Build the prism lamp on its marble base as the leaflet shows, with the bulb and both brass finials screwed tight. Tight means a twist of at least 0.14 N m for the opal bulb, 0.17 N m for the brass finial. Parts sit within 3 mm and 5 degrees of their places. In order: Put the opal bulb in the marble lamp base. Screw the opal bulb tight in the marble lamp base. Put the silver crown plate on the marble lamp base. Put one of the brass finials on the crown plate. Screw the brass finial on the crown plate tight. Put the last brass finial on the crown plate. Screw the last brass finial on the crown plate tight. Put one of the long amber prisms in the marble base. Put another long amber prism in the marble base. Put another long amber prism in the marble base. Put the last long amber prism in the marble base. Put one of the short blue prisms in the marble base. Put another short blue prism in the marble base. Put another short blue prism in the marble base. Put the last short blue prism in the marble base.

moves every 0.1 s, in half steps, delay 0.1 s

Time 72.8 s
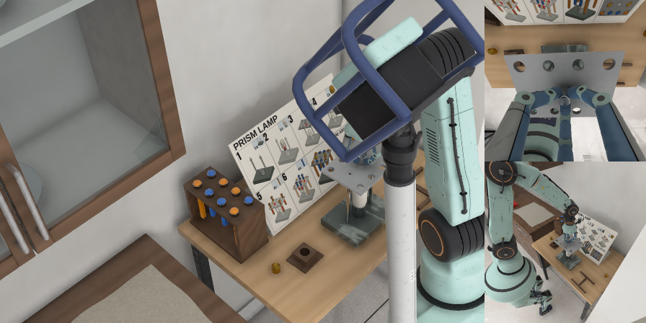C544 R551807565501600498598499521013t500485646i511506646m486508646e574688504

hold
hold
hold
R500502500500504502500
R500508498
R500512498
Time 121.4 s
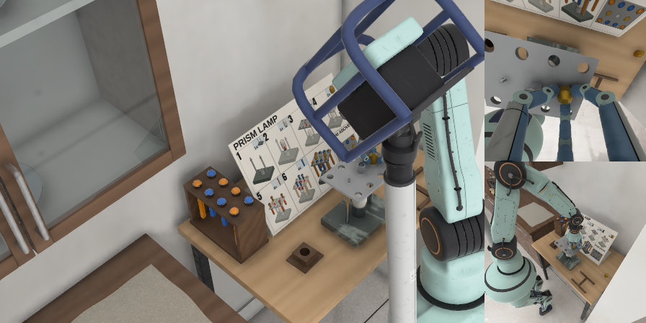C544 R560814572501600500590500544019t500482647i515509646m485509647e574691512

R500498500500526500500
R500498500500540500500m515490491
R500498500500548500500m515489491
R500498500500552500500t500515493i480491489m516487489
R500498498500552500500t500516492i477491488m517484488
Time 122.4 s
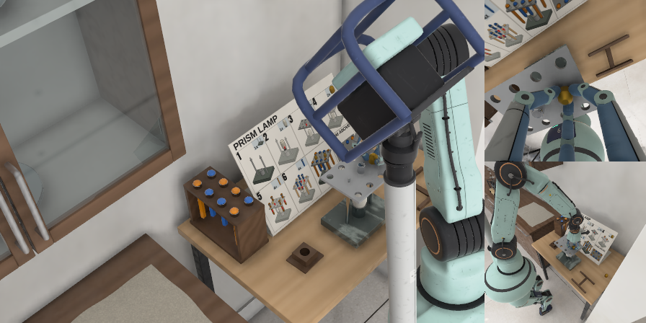C544 R560814572500600500595500469018t500483647i516505647m489513646e574691512

Ri473495486m514477487
hold
Rt501518491m513476487
hold
Rt501518491i473496486m513475486
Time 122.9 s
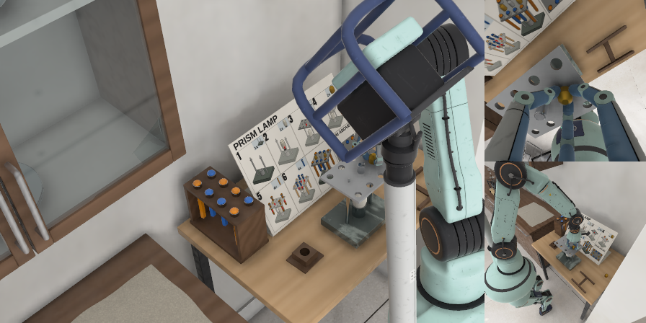C544 R560814572501600500592499461018t500483647i516506647m489512646e573691512

hold
hold
R498496500500518500500t501518491m512474486
R498496500500532500500
R500496500500534500500
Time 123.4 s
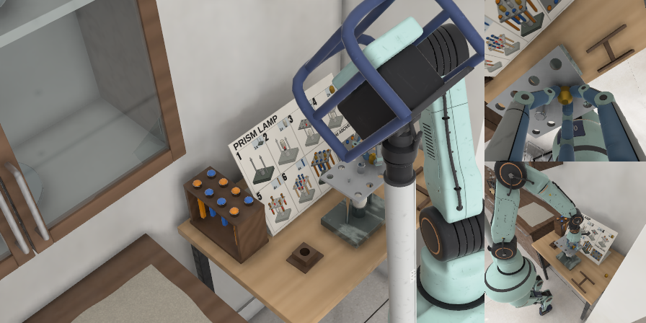C544 R560814572501600500592499460017t500483647i514508647m489512646e574691512

R500496500500530500500
R500496500500518500500
R500496500500508500500t501519490i475495486
hold
Rt501519490
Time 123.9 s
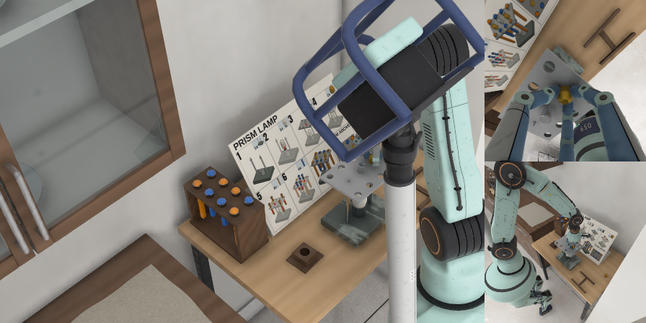C544 R560814572500600500580500441017t500483647i514508647m489512646e574691512

R500496500500506500500t501519490
R500496500500518500500t501519490
R500496500500530500500t501519490
R498498500500534500500t501519490
R498498500500532500500t501519490
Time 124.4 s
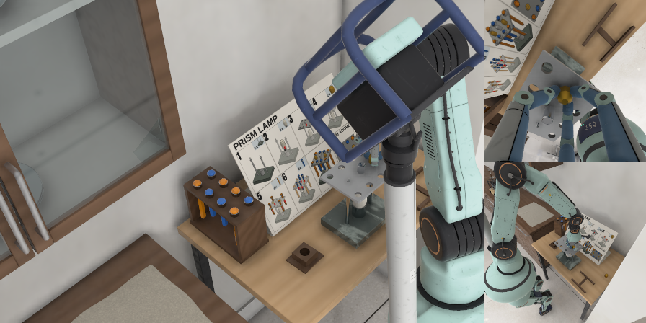C544 R560814572500600500574500432018t500482647i514508646m489512646e574691512

R496498500500520500500t501519490i476496487m512472485
Rt501519490i477497488
Rt501519490
Rt501519490
Rt501515493i484494492m512479489
R494496498500498500500t500505498i494499498m504494498
R494496498500488500500t500499500i501501500m499500500
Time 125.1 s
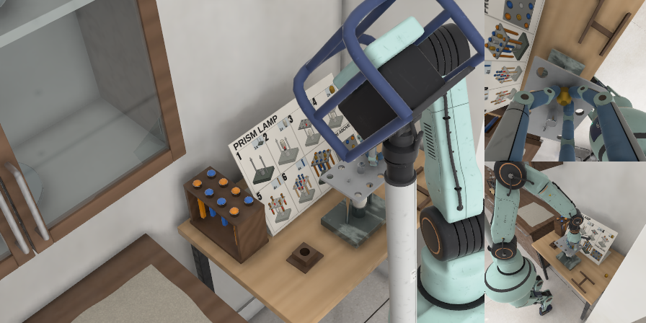C544 R561814573500600500563500422017t500483647i512507646m489513646e574691512

R494496498498460498500t500497500i502502500m497501500
R496496498498432498500t500495500i503502499m495501500
R498498500500418500500t500494500i505503499m492500500
R500498500500416502500t500496500i505502499m493498500
R502500500500416500500m495497500
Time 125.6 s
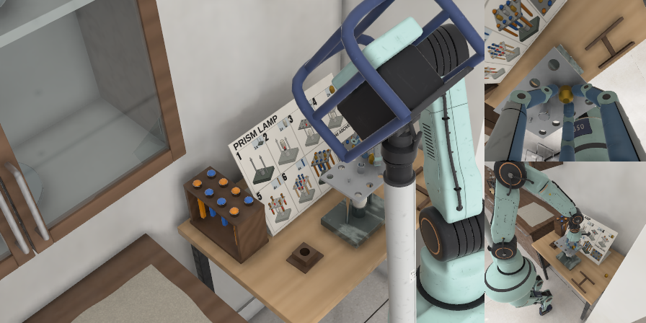C544 R560814572501600500591499458028t500477647i518511647m484516647e574690512

R502500500500416500500t500500499i501501500
R500500500500416500500
R500502500500420500500
R500504500500444500500m500499500
R500504498500474500500
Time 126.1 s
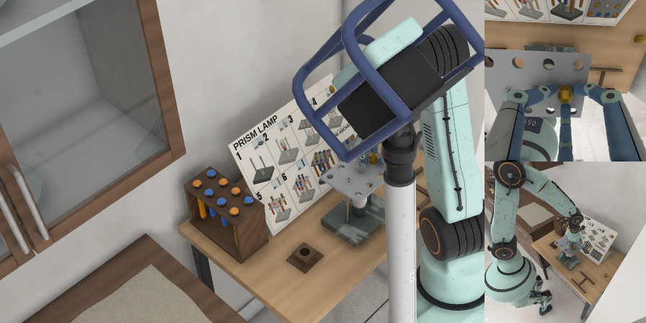C544 R560814572501600500594499534033t500476646i521512646m480513647e574690511

R500502498500490500500
R500500500
hold
hold
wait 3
R500502500
